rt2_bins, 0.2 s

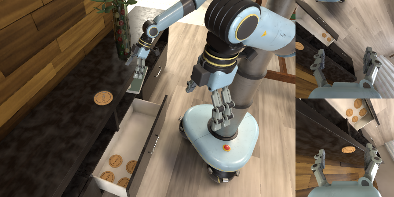R 505 -279 707, 50 6 -86, -4 100 4, 104. L 501 241 971, 0 0 -100, 0 100 0, 104. Camera 763 475 1350, -29 -62 -73, -91 42 0

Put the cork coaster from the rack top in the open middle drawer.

0 131 129 125 128 126 129 0 128 128 128 128 128 128 0
